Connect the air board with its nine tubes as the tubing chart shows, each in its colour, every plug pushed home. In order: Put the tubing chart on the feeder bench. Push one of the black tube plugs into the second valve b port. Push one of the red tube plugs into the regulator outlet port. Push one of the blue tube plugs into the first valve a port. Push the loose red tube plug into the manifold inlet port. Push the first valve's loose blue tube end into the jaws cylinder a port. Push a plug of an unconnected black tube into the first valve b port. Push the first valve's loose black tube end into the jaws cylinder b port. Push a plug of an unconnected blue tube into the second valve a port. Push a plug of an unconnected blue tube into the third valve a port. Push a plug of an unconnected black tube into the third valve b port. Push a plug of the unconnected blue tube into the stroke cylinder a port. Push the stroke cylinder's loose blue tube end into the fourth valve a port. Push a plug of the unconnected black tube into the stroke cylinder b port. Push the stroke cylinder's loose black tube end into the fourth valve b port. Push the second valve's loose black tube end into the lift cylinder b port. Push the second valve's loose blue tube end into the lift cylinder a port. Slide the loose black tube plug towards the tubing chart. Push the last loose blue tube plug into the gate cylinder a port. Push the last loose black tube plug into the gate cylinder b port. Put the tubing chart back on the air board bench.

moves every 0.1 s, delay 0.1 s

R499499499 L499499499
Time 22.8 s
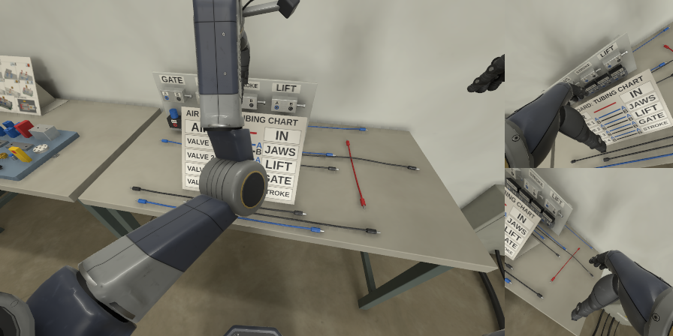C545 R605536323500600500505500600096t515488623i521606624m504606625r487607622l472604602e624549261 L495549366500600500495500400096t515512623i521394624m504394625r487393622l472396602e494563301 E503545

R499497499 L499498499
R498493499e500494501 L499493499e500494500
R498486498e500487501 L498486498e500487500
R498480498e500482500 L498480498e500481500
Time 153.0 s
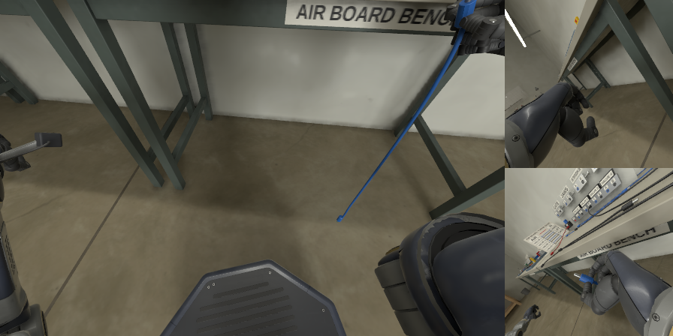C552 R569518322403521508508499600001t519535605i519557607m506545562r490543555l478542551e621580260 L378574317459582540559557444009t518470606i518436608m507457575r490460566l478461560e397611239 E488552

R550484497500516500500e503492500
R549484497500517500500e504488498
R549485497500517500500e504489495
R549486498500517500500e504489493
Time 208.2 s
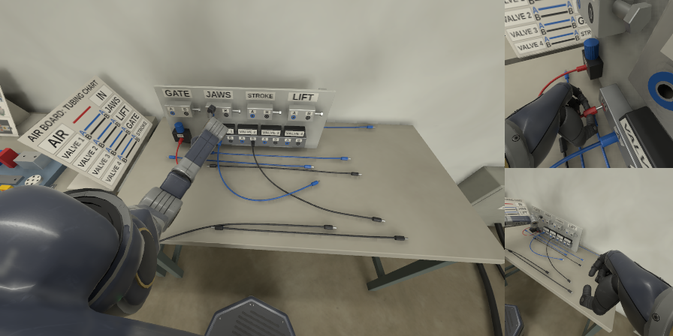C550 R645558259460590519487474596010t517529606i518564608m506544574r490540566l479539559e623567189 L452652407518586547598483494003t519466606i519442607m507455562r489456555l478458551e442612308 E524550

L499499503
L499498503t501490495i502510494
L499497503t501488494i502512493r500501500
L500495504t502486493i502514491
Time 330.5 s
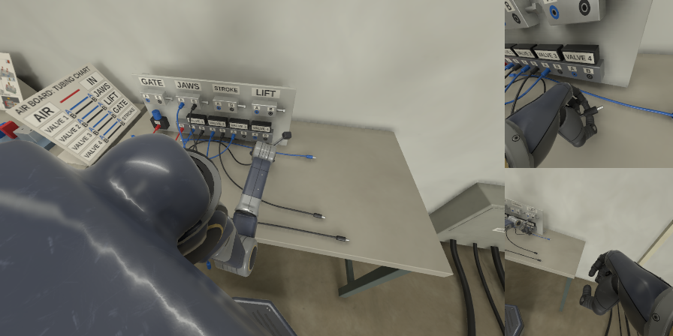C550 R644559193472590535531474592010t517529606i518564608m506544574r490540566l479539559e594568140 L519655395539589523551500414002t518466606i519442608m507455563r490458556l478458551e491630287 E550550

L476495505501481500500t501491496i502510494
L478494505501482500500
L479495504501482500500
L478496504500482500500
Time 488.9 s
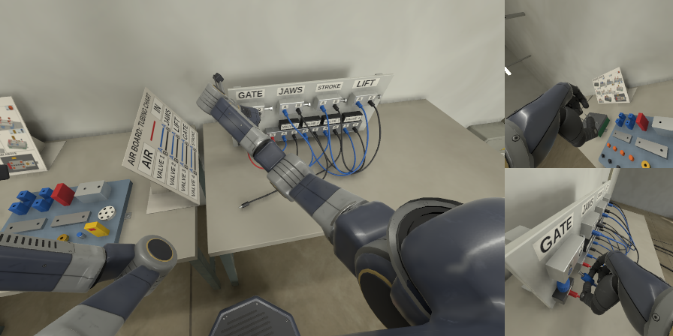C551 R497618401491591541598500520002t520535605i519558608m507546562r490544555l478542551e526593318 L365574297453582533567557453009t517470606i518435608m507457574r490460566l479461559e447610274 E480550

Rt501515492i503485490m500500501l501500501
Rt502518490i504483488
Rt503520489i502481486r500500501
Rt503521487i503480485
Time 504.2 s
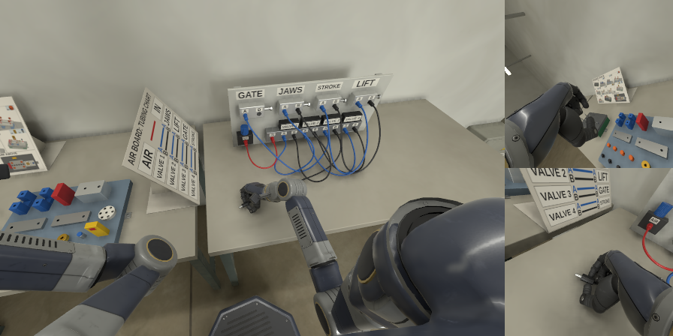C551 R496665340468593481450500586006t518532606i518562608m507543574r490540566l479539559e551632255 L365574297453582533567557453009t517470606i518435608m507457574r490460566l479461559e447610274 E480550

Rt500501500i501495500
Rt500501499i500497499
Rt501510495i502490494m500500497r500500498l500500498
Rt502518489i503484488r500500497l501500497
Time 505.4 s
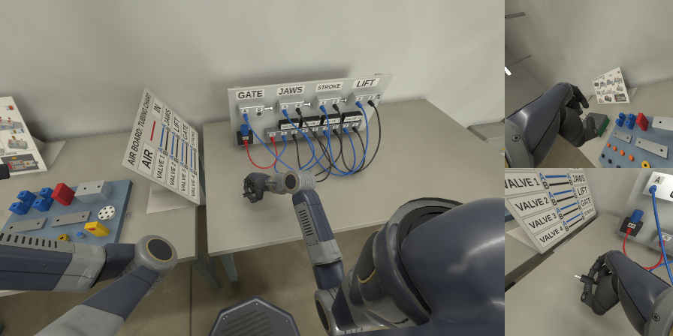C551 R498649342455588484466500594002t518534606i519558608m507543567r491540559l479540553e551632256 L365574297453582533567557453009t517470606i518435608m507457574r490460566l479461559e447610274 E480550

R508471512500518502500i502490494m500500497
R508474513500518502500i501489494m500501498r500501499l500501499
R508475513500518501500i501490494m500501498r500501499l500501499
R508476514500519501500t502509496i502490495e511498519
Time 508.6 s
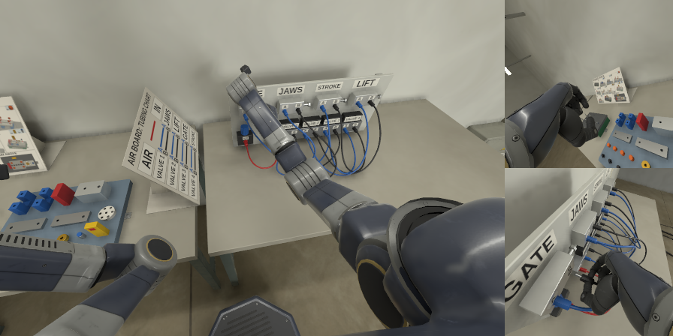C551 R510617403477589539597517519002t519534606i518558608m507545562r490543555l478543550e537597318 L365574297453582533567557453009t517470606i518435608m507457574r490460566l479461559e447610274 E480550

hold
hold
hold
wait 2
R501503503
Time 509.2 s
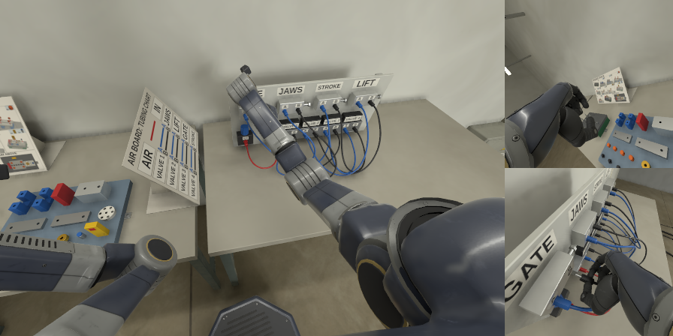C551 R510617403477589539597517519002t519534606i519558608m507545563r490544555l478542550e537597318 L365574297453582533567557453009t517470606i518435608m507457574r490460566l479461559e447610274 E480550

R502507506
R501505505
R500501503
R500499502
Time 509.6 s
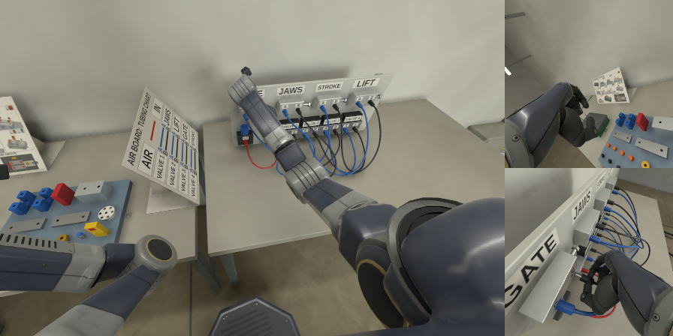C551 R511619405477589539597517519002t519534606i519558608m507545563r490544555l478542550e536597319 L365574297453582533567557453009t517470606i518435608m507457574r490460566l479461559e447610274 E480550

R499499501
R499498502
R500497502
R500496502
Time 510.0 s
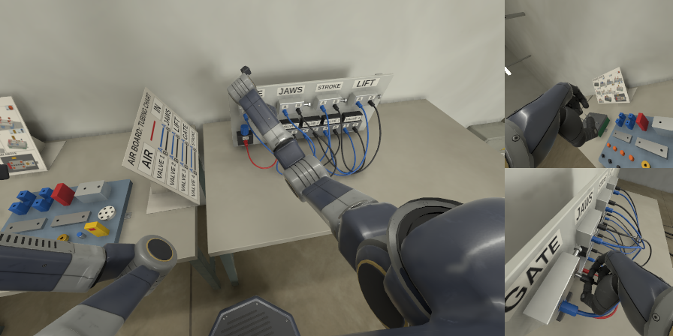C551 R510619407477589538597517519002t518534606i519558608m507545563r490544555l478542550e536596319 L365574297453582533567557453009t517470606i518435608m507457574r490460566l479461559e447610274 E480550

R499494501i502489493r500500501l501500501
R499493502t502512494i502487492
R498494502t503514492i502485490
Rt503516491i501483489
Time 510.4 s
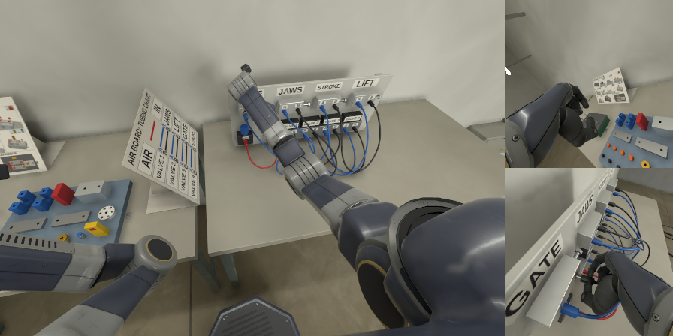C551 R510618408477589538597517518002t518534606i521558608m507545563r490543556l478542551e535594320 L365574297453582533567557453009t517470606i518435608m507457574r490460566l479461559e447610274 E480550

Rt504518489i503481487
Rt504520488i504480486
hold
R500497501
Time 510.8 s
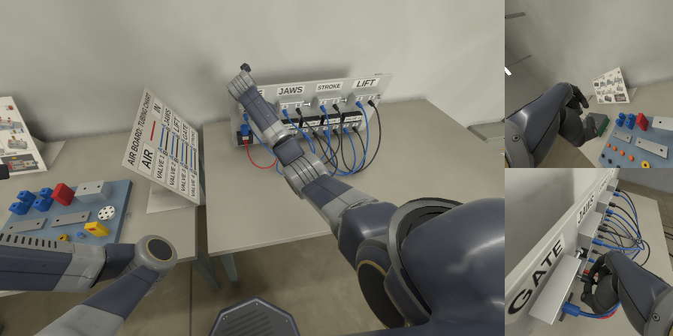C551 R510617408477589538597517519002t518535605i519557607m507545563r490543556l478542551e535594320 L365574297453582533567557453009t517470606i518435608m507457574r490460566l479461559e447610274 E480550

R499496503500502500500
R498496504501503500500
R498496505501502500500
R498496507
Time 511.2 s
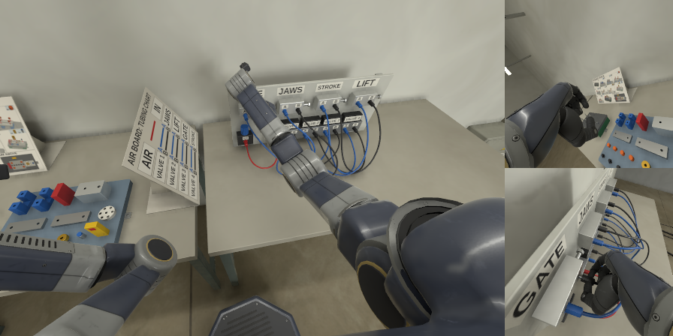C551 R510617409478590539597517516002t518535605i518558607m507545563r490543556l478542551e534592321 L365574297453582533567557453009t517470606i518435608m507457574r490460566l479461559e447610274 E480550

R497496507
R497495507
R496496506
R496497504
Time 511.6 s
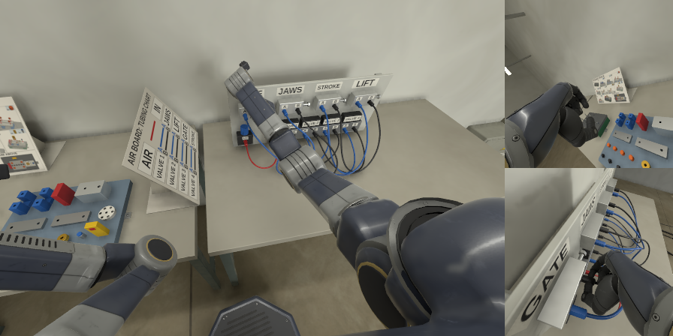C551 R509617411478590538597517515002t517535605i518558607m507545563r490543556l478542551e532590322 L365574297453582533567557453009t517470606i518435608m507457574r490460566l479461559e447610274 E480550

R497497504
R498497505
R499497506
R499496506
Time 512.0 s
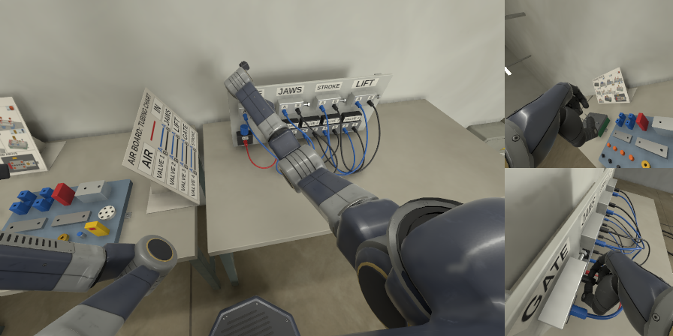C550 R509617411478590539597517515002t517535605i518558607m507545563r490543556l478542551e532590323 L365574297453582533567557453009t517470606i518435608m507457574r490460566l479461559e447610275 E480550

Rt503520488
R498496505
R499497501
R501499497
R501499497
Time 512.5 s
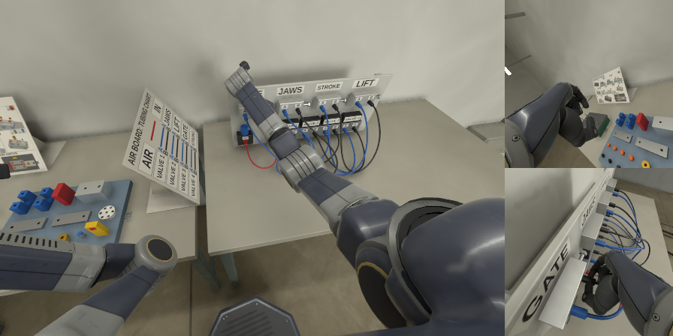C550 R509617411478589539597517515001t516535605i518558607m507545563r490543556l478542551e532590323 L365574297453582533567557453009t517470606i518435608m507457574r490460566l479461559e447610274 E480550

R501499497
hold
Rt503519489i504481488
Rt502514492i503485491m500500499r499500499l500501499
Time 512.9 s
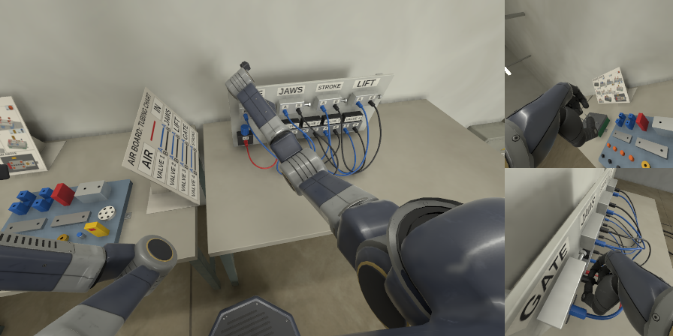C551 R510617410478589539597517516001t517535605i518558607m507545563r490543556l478542551e533591321 L365574297453582533567557453009t517470606i518435608m507457574r490460566l479461559e447610274 E480550

Rt501510495i502489494
R501498497t501508496i502490495
hold
Rt501511494i502488493m500500501l500499501
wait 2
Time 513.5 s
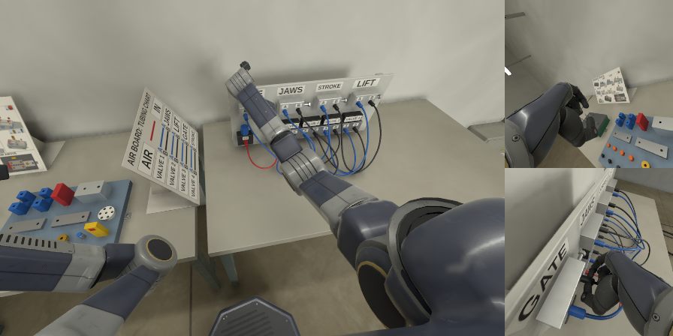C551 R510617409478589539597517516002t518534606i519558608m507545562r489543555l478542550e534592321 L365574296453582533567557453009t517470606i518435608m507457574r490460566l479461559e447610273 E480550

Rt501514492i503486491l501500500
Rt501507496i502493496
Rt500499500i500499500l500501500
Rt500498500i499501500l499500500
Rt500497500i499502500
Rt500496500i500503499
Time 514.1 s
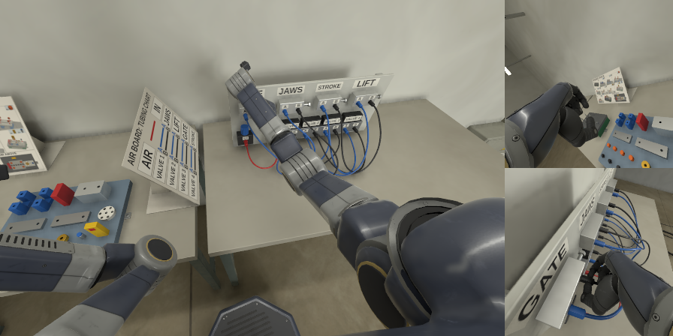C551 R510617409478589539597517516004t518533606i518559609m507545563r489543555l477542551e534592321 L365574296453582533567557453009t517470606i518435608m507457574r490460566l479461559e447610273 E480550

R500499498t500496501i500504499l501500500
Rt500498500
Ri499503500m500499504r500498504l501499503
Rm500498507r500499503l501498505
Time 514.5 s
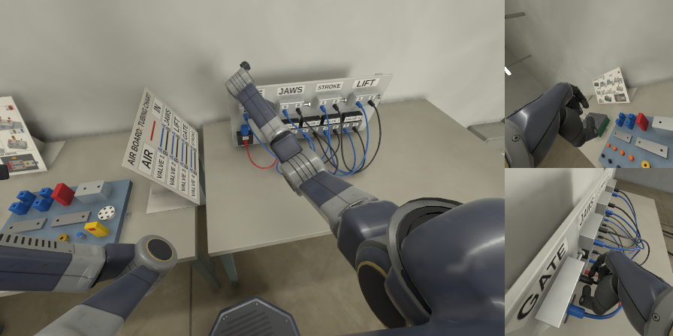C551 R510617409478589539597517516011t518529607i518563608m507545563r489543555l477542550e534592321 L365574297453582533567557453009t517470606i518435608m507457574r490460566l479461559e447610274 E480550

Rt500501500m500498507r501498507l502497505
R502493496m499499507r500499504l501499503e503497502
R504481491r500500502l500501503e506496503
R508475482501498500500m500501504r500500502l500501503
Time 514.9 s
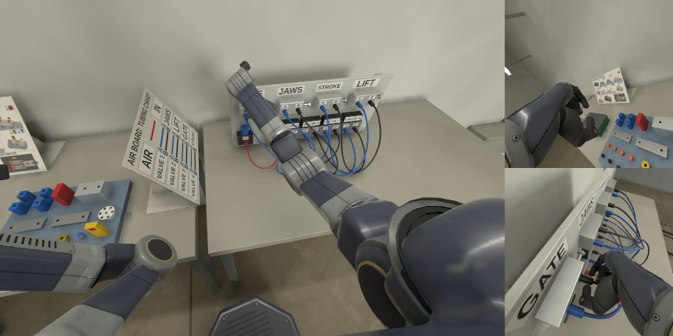C551 R510616409478589539597517516009t518529606i518565608m507543570r490541561l478539556e534592321 L365574297453582533567557453009t517470606i518435608m507457574r490460566l479461559e447610274 E480550

R513476471501493499500l500500502
R518483462502489499500r500500502
R519492456503485499500r500500502l501499501
R520497457503482498500r500500502
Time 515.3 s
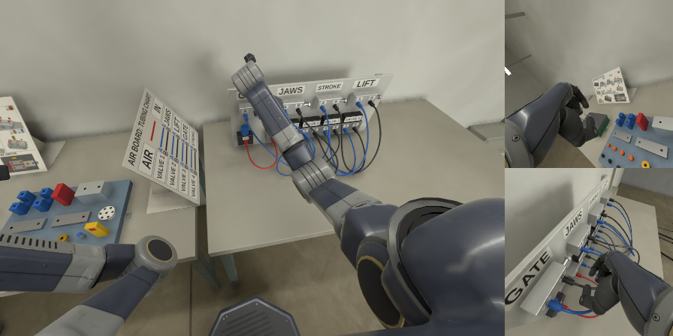C551 R515606397475588539595516525010t518530606i517565608m507544574r490541563l478540558e542599318 L365574296453582533567557453009t517470606i518435608m507457574r490460566l479461559e448610273 E480550

R521497462504482498500e530528475
R521495469504482498500r500499501
R522492475503481498500r500499501
R522489481503481498500
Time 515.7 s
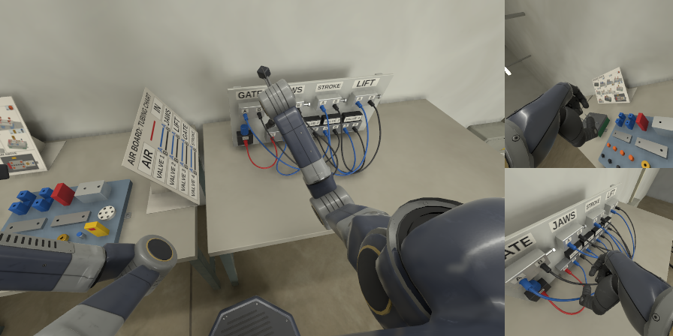C551 R524604381467587537585511551010t518530606i517565608m507544574r490541565l479539559e555612307 L365574297453582533567557453009t517470606i518435608m507457574r490460566l479461559e447610274 E480550

R522487486504482499500
R521485488504482499500
R521484489504482498500
R522484490504482498500
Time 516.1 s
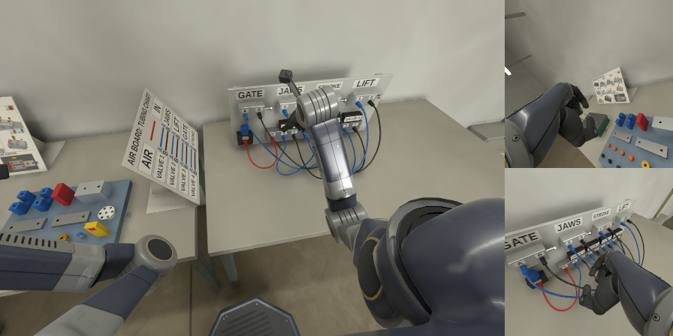C551 R533598374459586531567505574010t518530606i517565608m507544574r490540566l479539559e563616300 L365574297453582533567557453009t517470606i518435608m507457574r490460566l479461559e447610274 E480550

R522484490504482499500
R521483491504482499500e519496495
R520483492504482498500
R520483492504482498500
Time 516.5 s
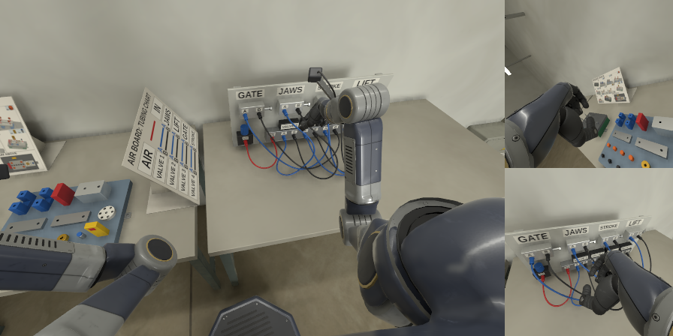C551 R541592370454585525547500588010t518530606i517565608m507544574r490540566l479539559e571615297 L365574297453582533567557453009t517470606i518435608m507457574r490460566l479461559e447610274 E480550

R520484491504482499500
R520483490504482499500
R520483490504482498500
R520484489504482498500
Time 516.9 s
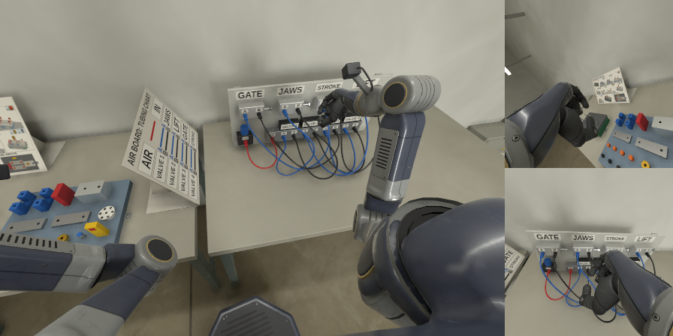C551 R551584366450585516517492598010t518530606i517565608m507544574r490540566l479539559e578612297 L365574297453582533567557453009t517470606i518435608m507457574r490460566l479461559e447610274 E480550

R521484489504482499500e518487502
R520484489504482499500e525484498
R520484490504482499500e530481494
R520484490504482498500e530478492
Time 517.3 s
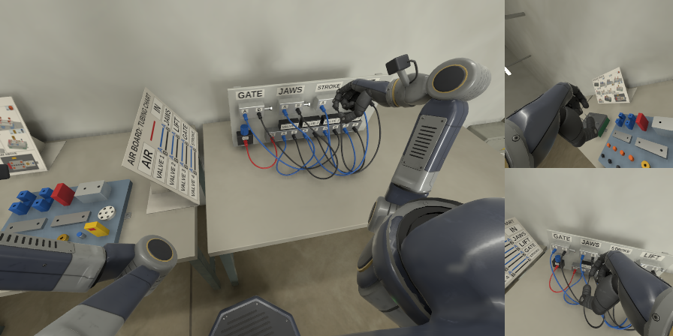C551 R559578362449585508493486599010t518530606i517565608m507544574r490540566l479539559e587606297 L365574297453582533567557453009t517470606i518435608m507457574r490460566l479461559e447610274 E480550

R520483489504482498500e529476492
R519484489504482499500e527475492
R518484490504482499500e525474492
R518484490504482499500e522471493
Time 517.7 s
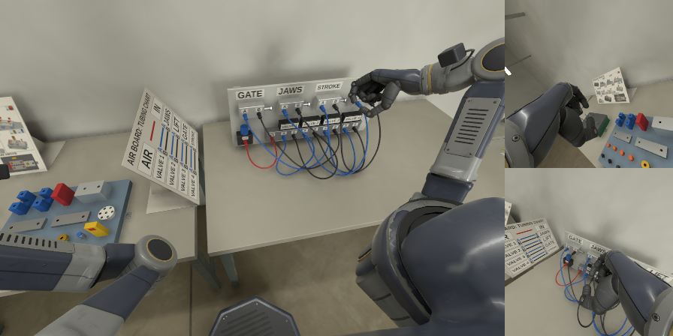C551 R569570357450587498462480590010t518530606i517565608m507544574r490540566l479539559e600595293 L365574297453582533567557453009t517470606i518435608m507457574r490460566l479461559e447610274 E480550

R518484490504482499500e520470494
R518484490504482498500e518468495
R518484490504483498500e515467496
R516486491504485499500e512470496
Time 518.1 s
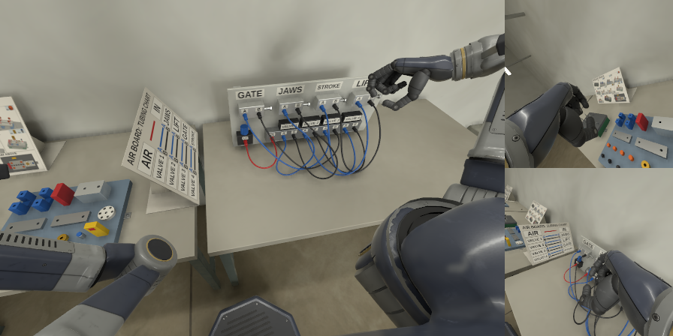C551 R578563353454588490438476575010t518530606i517565608m507544574r490540566l479539559e609582290 L365574297453582533567557453009t517470606i518435608m507457574r490460566l479461559e447610274 E480550

R513489492503488499500e509475496
R508493494502492499500e505483499
R503496497
hold
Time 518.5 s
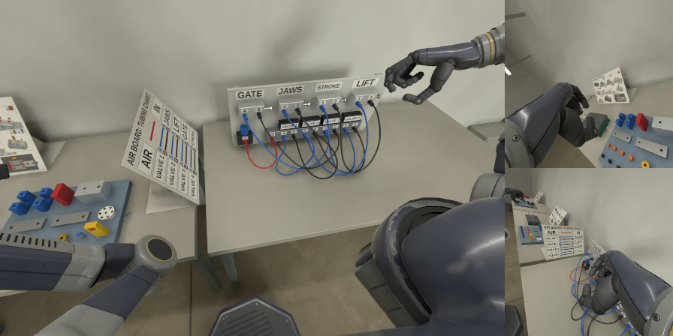C551 R584559350458590486425474560010t518530606i517565608m507544574r490540566l479539559e613571289 L365574297453582533567557453009t517470606i518435608m507457574r490460566l479461559e447610274 E480550

hold
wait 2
R499500498
R498500499
R497500499
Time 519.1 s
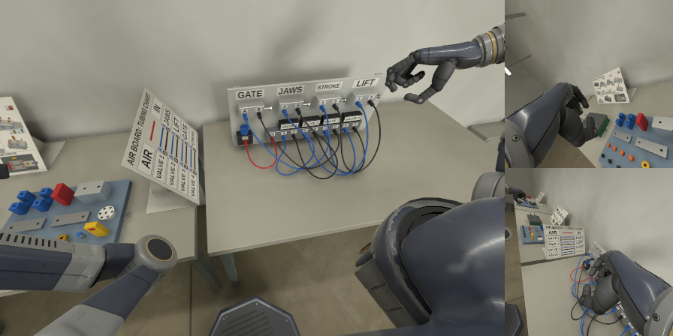C551 R584559350458590486424474560010t518530606i517565608m507544574r490540566l479539559e613570289 L365574297453582533567557453009t517470606i518435608m507457574r490460566l479461559e447610274 E480550

hold
R499499498
hold
hold
R500495498e500495501 L499497498e501497499
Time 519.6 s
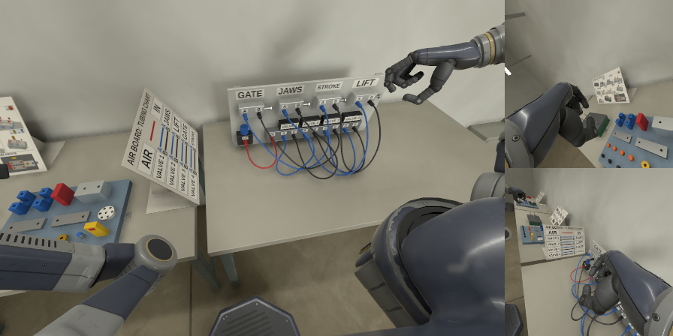C551 R584559350458590486424474560010t518530606i517565608m507544574r490540566l479539559e613571289 L365574297453582533567557453009t517470606i518435608m507457574r490460566l479461559e447610274 E480550

R499490499e500489501 L499491499e501491499
R499485499e500484501 L500485499e501485499
R499479498e499480502 L500480498e500481501
R499474498e499476503 L499475498e498476504
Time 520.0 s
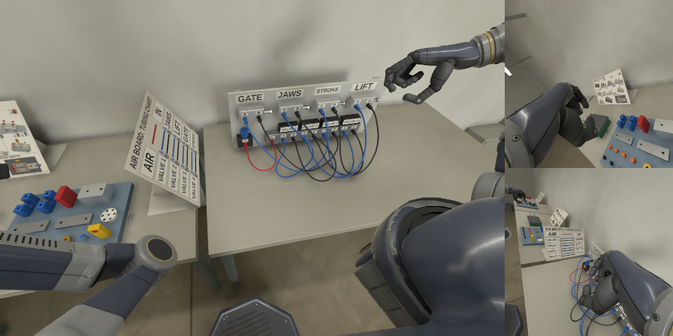C551 R584559350458590486424474560010t518530606i517565608m507544574r490540566l479539559e613572288 L365574297453582533567557452009t517470606i518435608m507457574r490460566l479461559e447611274 E480550

R499474498e500475503 L499474498e497475504
R499477498e500478502 L499478498e499478501
R499479498e499479501 L499480499e501480500
R499480498e500480501 L500480499e501481499
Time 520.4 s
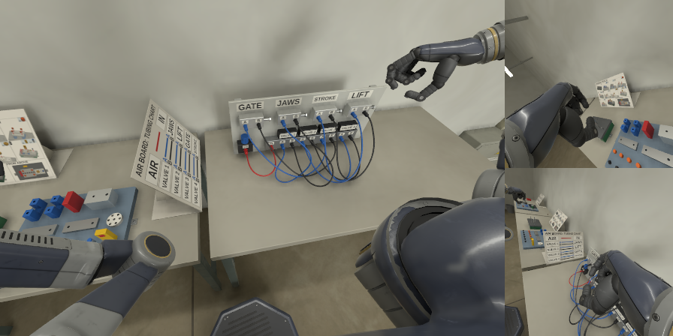C551 R584557350458590486424474560010t518530606i517565608m507544574r490540566l479539559e613571289 L365572297453582533567557453009t517470606i518435608m507457574r490460566l479461559e446609275 E480550

R499479498e500479501 L500480498e500480500
R499481498e499480501 L499481498e501481499
R499479498e499479501 L499480498e500480499
R499479498e499479502 L499480498e500480500
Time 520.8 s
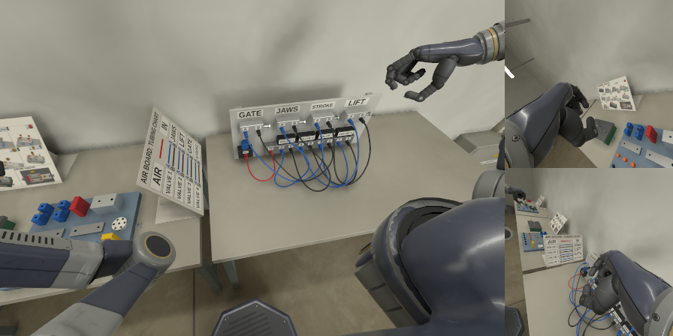C551 R584557350458590486424474560010t518530606i517565608m507544574r490540566l479539559e613571289 L365572297453582533567557453009t517470606i518435608m507457574r490460566l479461559e446609275 E480550

R500480498e499480501 L499481498e501481500
R499480498e500480501 L499481499e501481500
R499480498e500480501 L499481499e500482499
R499481498e499480501 L499481498e500481499
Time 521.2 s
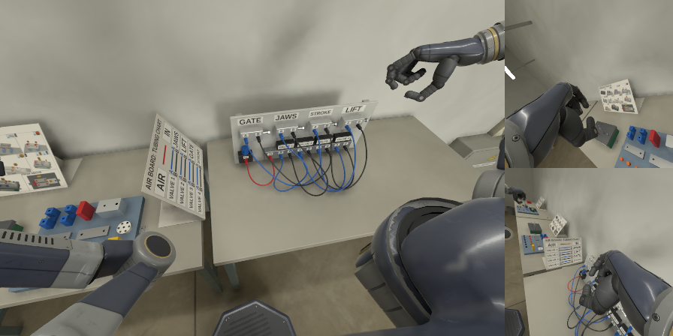C551 R584557350458590486424474560010t518530606i517565608m507544574r490540566l479539559e613571289 L365572297453582533567557453009t517470606i518435608m507457574r490460566l479461559e446609275 E480550

R499482498e499481501 L499482498e502482498
R499485498e499483500 L500485498e504485495
R500491498e500489500 L500492498e503491496
Le501498499
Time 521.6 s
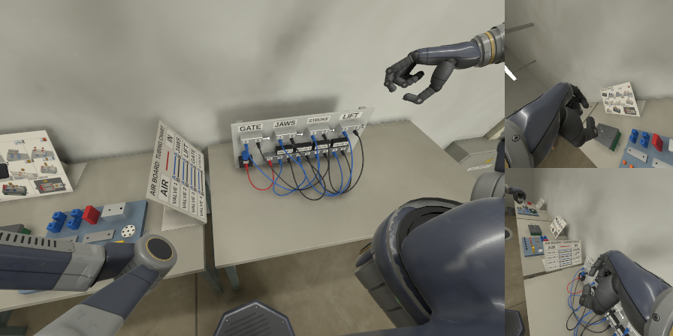C551 R584559350458590486424474560010t518530606i517565608m507544574r490540566l479539559e613571289 L365574297453582533567557453009t517470606i518435608m507457574r490460566l479461559e447610274 E480550

hold
hold
R498498499
hold
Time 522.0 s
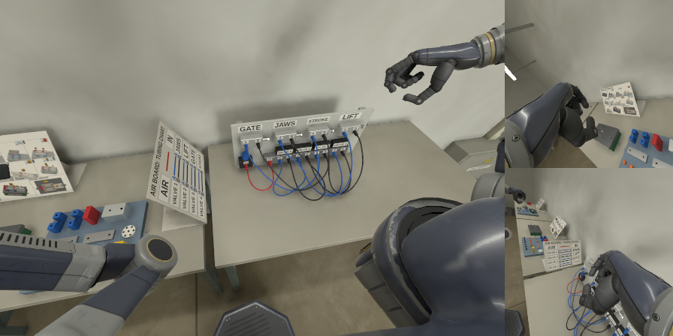C551 R584559350458590486424474560010t518530606i517565608m507544574r490540566l479539559e613571288 L365574297453582533567557453009t517470606i518435608m507457574r490460566l479461559e447610274 E480550

Li500500501
Lt501505507i499493509m499499506r500501503l500500501
L499499498t501518516i497479517m498491529r500502518l501504509
Lt502532517i501466515m498463547r498482546l500495534
Lt500535510i504470508m497440543r495451553l496465547
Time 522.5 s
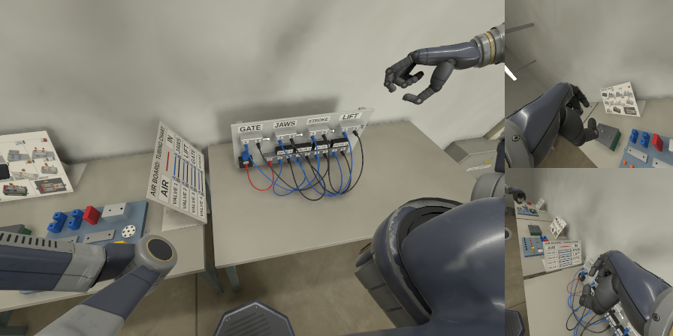C551 R584559350458590486424474560010t518530606i517565608m507544574r490540566l479539559e613571289 L365574297453582533567557453014t518473610i517431613m506457578r490461567l479461560e447610274 E480550

Lt498524502i505481500m498446522r498438537l490436534
Lt497511499i504492499m500473504r499449511l492444512
Lt497505499m501489499r501477500l498469496
Lr501489498l501489495
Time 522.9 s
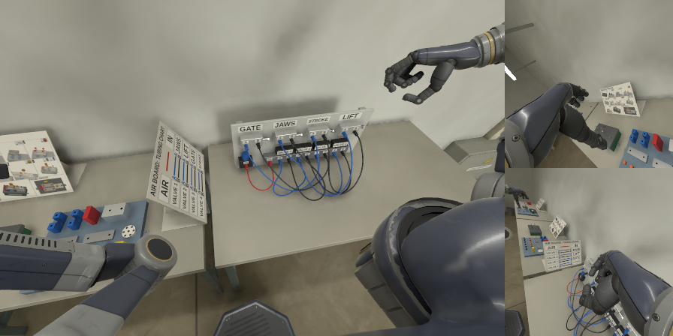C551 R584559350458590486424474560010t518530606i517565608m507544574r490540566l479539559e613571288 L365574297453582533567557452096t517510624i520396624m503398626r487404624l471409608e447609274 E480550

Lr500495499l501494497
Lm500499500r500497499 E508500
Ll500498499 E531501
Ll500498499 E564502
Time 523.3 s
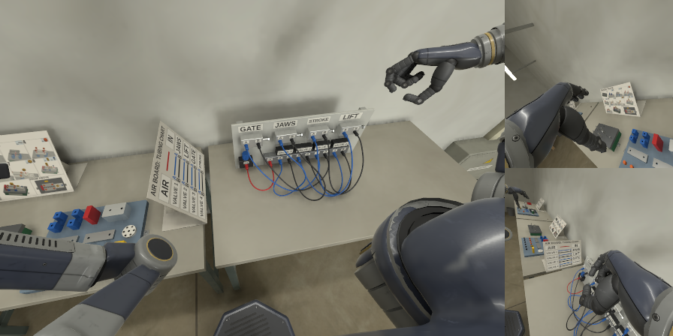C551 R585559349458590486425474561010t518530606i517565608m507544574r490540566l479539559e614571288 L365574298453582534566557452096t515512623i521394624m504393625r487393622l472397603e447609274 E480550

E595504
E617505
E625505
E617505
